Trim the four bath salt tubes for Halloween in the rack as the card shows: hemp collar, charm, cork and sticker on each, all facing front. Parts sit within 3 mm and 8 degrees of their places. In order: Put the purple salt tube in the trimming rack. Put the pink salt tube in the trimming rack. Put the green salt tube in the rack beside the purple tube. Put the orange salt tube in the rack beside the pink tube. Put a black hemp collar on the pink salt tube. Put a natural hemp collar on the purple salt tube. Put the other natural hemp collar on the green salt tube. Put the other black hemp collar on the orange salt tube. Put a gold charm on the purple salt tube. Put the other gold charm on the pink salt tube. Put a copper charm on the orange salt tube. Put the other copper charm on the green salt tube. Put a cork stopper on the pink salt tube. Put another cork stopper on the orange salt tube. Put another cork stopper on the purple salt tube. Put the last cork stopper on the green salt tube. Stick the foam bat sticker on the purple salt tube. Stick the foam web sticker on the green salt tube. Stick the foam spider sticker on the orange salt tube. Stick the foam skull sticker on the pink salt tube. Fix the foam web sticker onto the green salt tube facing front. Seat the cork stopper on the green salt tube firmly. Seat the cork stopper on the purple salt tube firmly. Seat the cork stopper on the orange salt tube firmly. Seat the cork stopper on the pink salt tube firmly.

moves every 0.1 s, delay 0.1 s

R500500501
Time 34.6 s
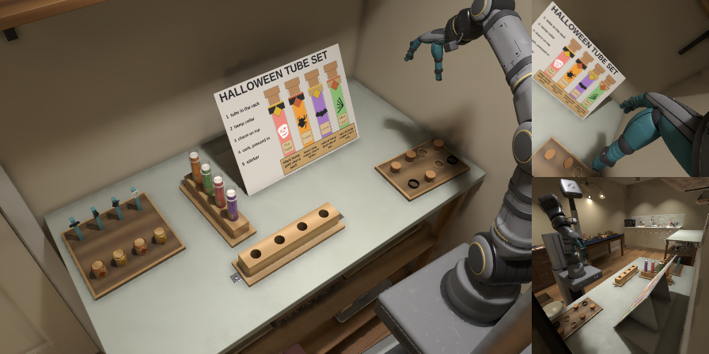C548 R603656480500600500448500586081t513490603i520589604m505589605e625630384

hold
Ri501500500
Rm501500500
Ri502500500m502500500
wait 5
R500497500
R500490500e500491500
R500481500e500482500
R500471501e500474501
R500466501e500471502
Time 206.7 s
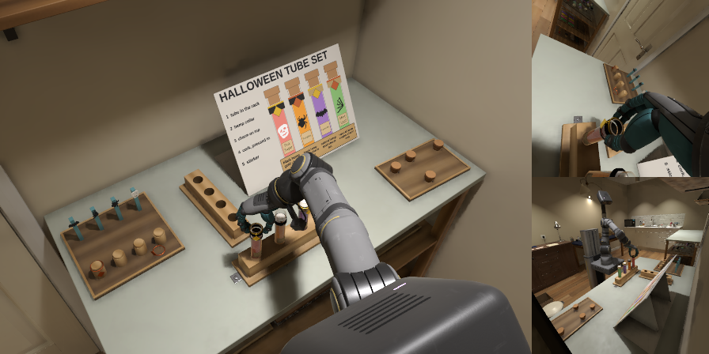C548 R502702394500600500402500519026t513519604i520558605m505558605e541636317

R500502501
R500504500
R500506501
R500506501
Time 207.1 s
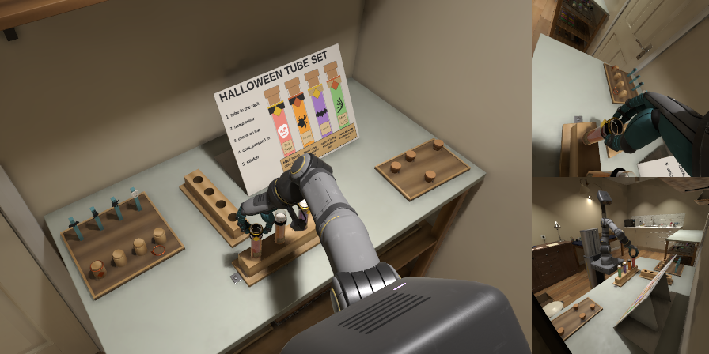C548 R502703394500600500402500519026t513519604i520558605m505558605e541636317

R500506501
R500506501
R499505501
R499504501
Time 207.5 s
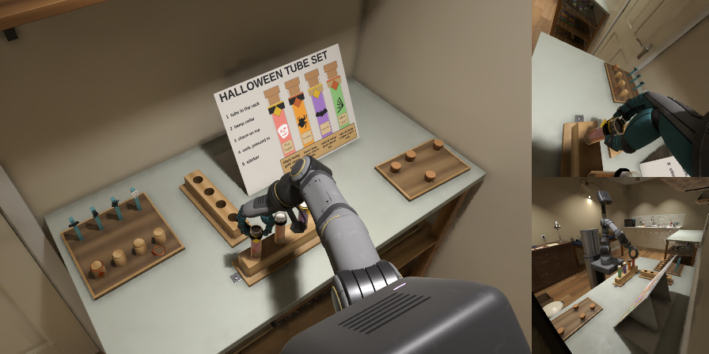C548 R502705394500600500402500519026t513519604i520558605m505558605e542636318

hold
hold
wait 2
R500500501500498500500
R500499501500494500500
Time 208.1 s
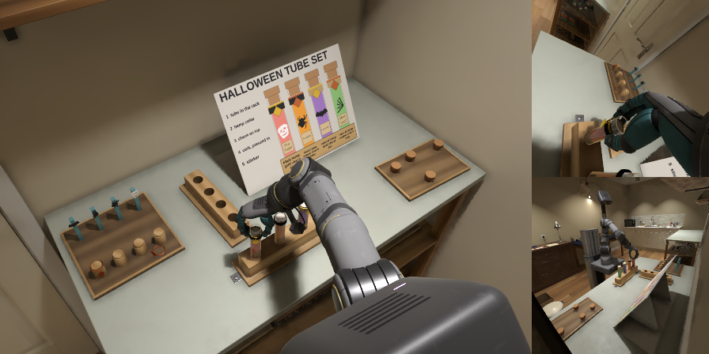C548 R502706394500600500402500519026t513519604i520558605m505558605e542636318

R500499501500488500500
R501499501500483500500
R501499501500479500500
R500499501500477500500
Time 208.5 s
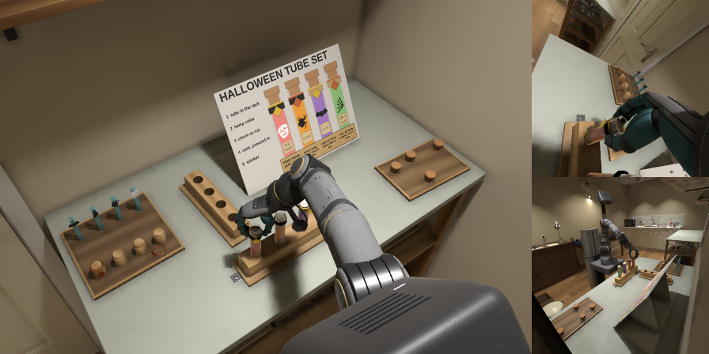C548 R502706394500600500401500512026t513519604i520558605m505558605e544636321

R499499501500476500500
R499499501500475500500
R500500501500476500500
R500500501500477500500
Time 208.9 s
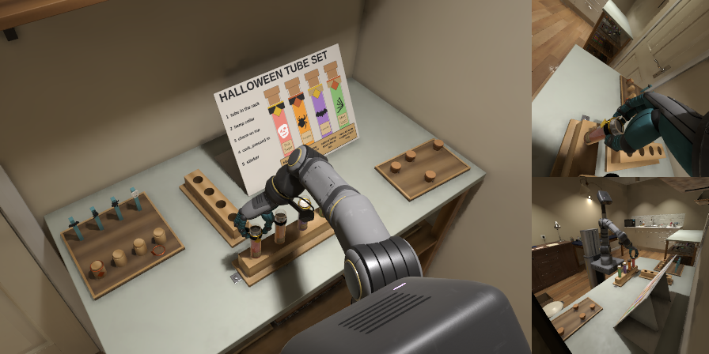C548 R502705394500600500401500486026t513519604i520558605m505557605e548636329

R500501501500481500500
R500501501500485500500e511505518
hold
hold
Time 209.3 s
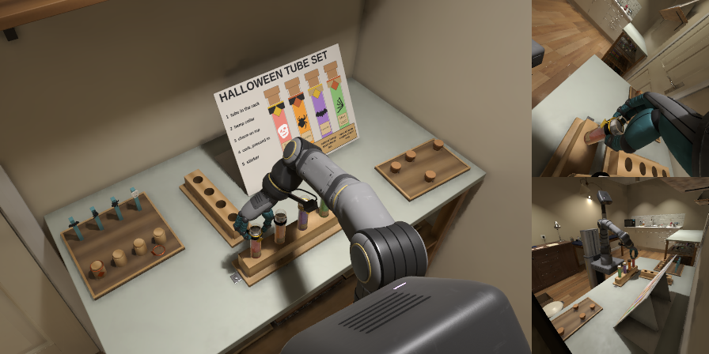C548 R502706394500600500407500464026t513519604i520558605m505557605e551638335

Rt499505499i499497500m501497499
hold
hold
hold
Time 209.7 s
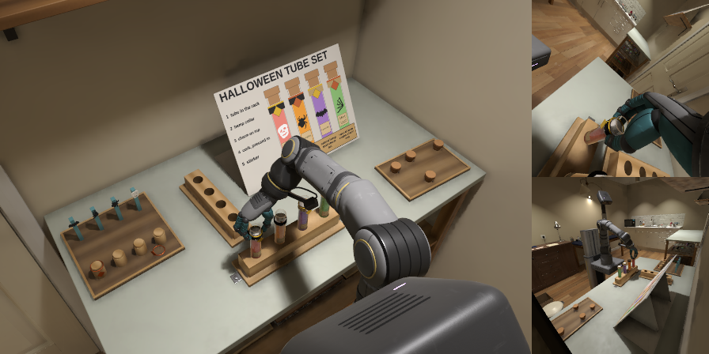C548 R502706394500600500408500461026t512519604i520558605m506557605e552638337

hold
Rt500503500i500499500m500498500
Rt501500500i500501500m499500500
R499500501t500499500m500501500
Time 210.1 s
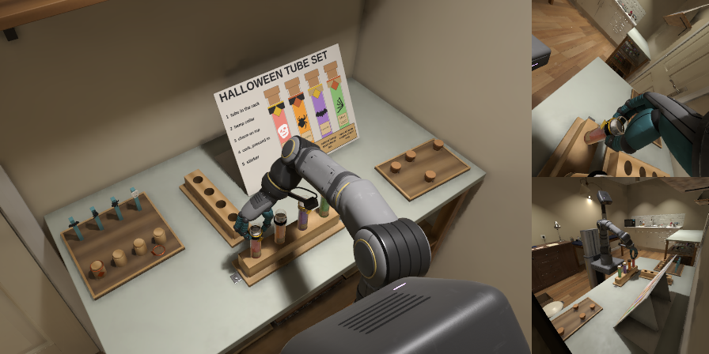C548 R502706394500600500408500461026t512519604i520558605m506558605e552638337

Rt500498500i500502500m500502500
Rt500498500i500502500m501503500
Rt500497500i500503500m500503500
Rt500494500i500508500m500508500
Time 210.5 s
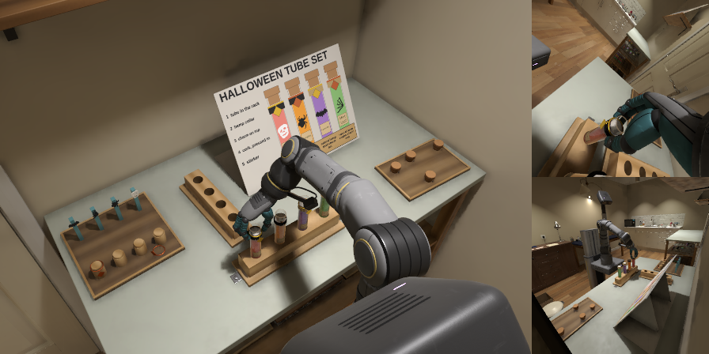C548 R502706394500600500408500461030t512517604i520560605m506560605e552638337

hold
Rt501496500
hold
hold
